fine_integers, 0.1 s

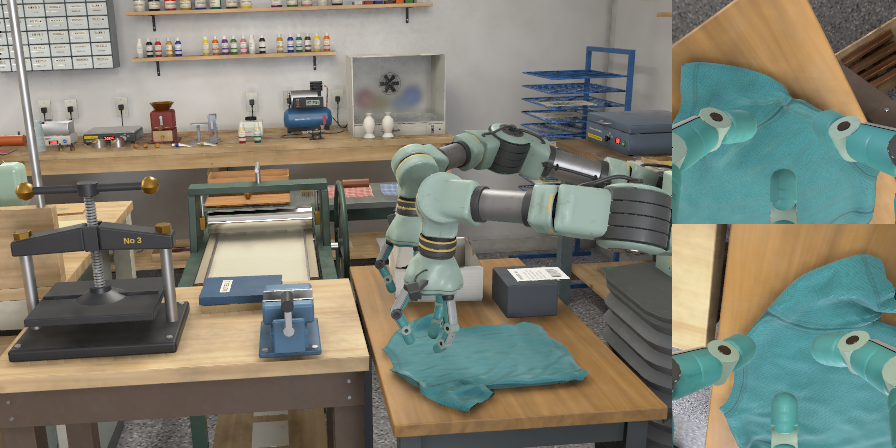R 632 -92 107, 8 5 -100, -96 26 -7, 40, tips 0 -28 147, 24 14 147, -24 14 147. L 636 146 108, 8 -5 -100, 100 -2 9, 40, tips 0 28 147, 24 -14 147, -24 -14 147. Base. Camera 848 1256 622, -6 -96 -27, -100 7 -3
63173,-9209,10714,-18485,24192,-122,3996,0,-2811,14684,2439,1375,14685,-2391,1425,14677,63552,14555,10824,21764,21298,358,3988,0,2808,14671,2372,-1388,14696,-2434,-1437,14683,0,0,0

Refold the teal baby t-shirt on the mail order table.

60135,-9630,12587,-17960,24622,147,4008,0,-2821,14683,2373,1394,14676,-2402,1431,14672,62744,13989,13089,21149,21827,138,3991,0,2817,14670,2379,-1400,14691,-2367,-1389,14676,-6,-12,0
